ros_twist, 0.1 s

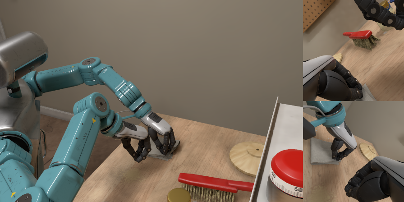R 470 -281 91, 0 0 -100, 100 0 0, 0, tips 14 47 123, 22 51 125, 6 51 124. L 584 -204 27, 11 -12 -99, -67 72 -17, 0, tips 15 -41 125, 21 -52 126, 5 -50 126. Camera 330 -939 642, 25 84 -48, 95 -31 -5

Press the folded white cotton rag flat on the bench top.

right_twist: {linear: {x: 0.000, y: 0.000, z: 0.000}, angular: {x: 0.00, y: 0.00, z: 0.00}}
right_gripper: {position: 0.000}
right_thumb: {thumb_x: 0.000, thumb_y: 0.000, thumb_z: 0.000}
right_index: {index_x: 0.000, index_y: 0.000, index_z: 0.000}
right_middle: {middle_x: 0.000, middle_y: 0.000, middle_z: 0.000}
left_twist: {linear: {x: 0.000, y: -0.014, z: -0.018}, angular: {x: 0.00, y: 0.00, z: 0.00}}
left_gripper: {position: 0.000}
left_thumb: {thumb_x: -0.002, thumb_y: -0.019, thumb_z: 0.005}
left_index: {index_x: 0.000, index_y: 0.000, index_z: 0.000}
left_middle: {middle_x: 0.000, middle_y: 0.000, middle_z: 0.000}
